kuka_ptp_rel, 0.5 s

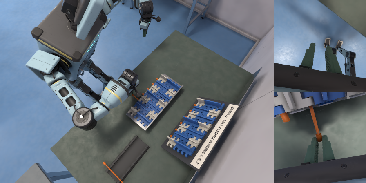R joints 115 35 -88 109 -91 92 -85, 464 -129 55, -1 -1 -100, -35 -94 1, 11. L joints 140 72 -101 126 -78 94 -126, 394 330 131, 0 -1 -100, 0 -100 1, 24. Torso joints 396. Base. Camera 661 -504 962, -16 40 -90, 93 36 -1

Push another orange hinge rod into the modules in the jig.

R: PTP_REL {A1 -0.14, A2 -0.86, A3 0.41, A4 -9.48, A5 -0.35, A6 0.12, A7 -8.63}
R: GRIP(0.0)
